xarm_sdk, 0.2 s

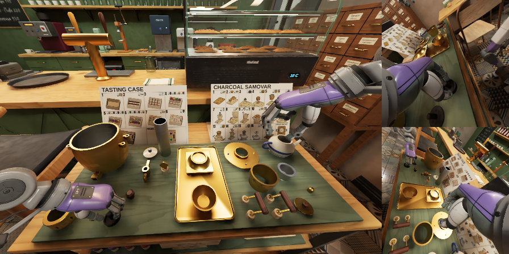R 421 -283 262, 0 0 -100, 64 76 0, 31, tips 15 24 124, 24 70 125, 6 70 125, -10 40 67. L 372 212 42, 0 0 -100, -17 99 0, 27, tips 15 -26 124, 24 -68 125, 6 -68 125, -10 -40 66. Base. Head -8 37. Camera 196 -12 478, 79 -11 -60, -14 -99 0
right.set_servo_cartesian([421.1, -282.7, 261.7, 179.8, -0.1, 139.9])
right.set_gripper_position(275)
right.move_thumb(15.2, 23.7, 124.1)
right.move_index(23.6, 70.0, 125.2)
right.move_middle(6.4, 69.5, 125.2)
right.move_ring(-10.0, 40.2, 66.5)
left.set_servo_cartesian([372.2, 211.5, 42.2, -179.7, -0.2, -170.4])
left.set_gripper_position(239)
left.move_thumb(15.5, -26.0, 124.2)
left.move_index(23.7, -67.8, 125.2)
left.move_middle(6.4, -68.1, 124.9)
left.move_ring(-10.1, -40.1, 66.4)
base.move(0.0, 0.0, 0.0)
head.move(-8.0, 37.1)

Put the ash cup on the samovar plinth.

right.set_gripper_position(279)
right.move_thumb(14.8, 23.2, 124.6)
right.move_index(23.7, 69.6, 125.3)
right.move_middle(6.4, 69.7, 125.3)
right.move_ring(-10.0, 40.4, 66.9)
left.set_servo_cartesian([372.7, 211.6, 42.5, -179.8, -0.1, -170.4])
left.set_gripper_position(226)
left.move_thumb(15.5, -28.0, 124.2)
left.move_index(23.7, -65.8, 125.2)
left.move_middle(6.4, -66.2, 125.0)
left.move_ring(-10.2, -40.1, 66.4)
